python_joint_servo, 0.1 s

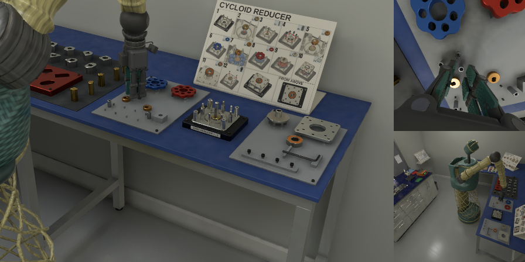R joints 134 -17 21 113 -10 -19 55, 605 51 32, 0 0 -100, -33 -94 0, 24. Torso joints 705. Base. Camera -329 -1062 722, 64 58 -50, 69 -72 5
arm.servo_j([2.340, -0.295, 0.359, 1.973, -0.182, -0.336, 0.968])
arm.gripper.move(0.024)
torso.move(0.705)
base.move(0.000, 0.000, 0.000)

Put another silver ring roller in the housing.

arm.servo_j([2.336, -0.292, 0.361, 1.973, -0.199, -0.334, 0.982])
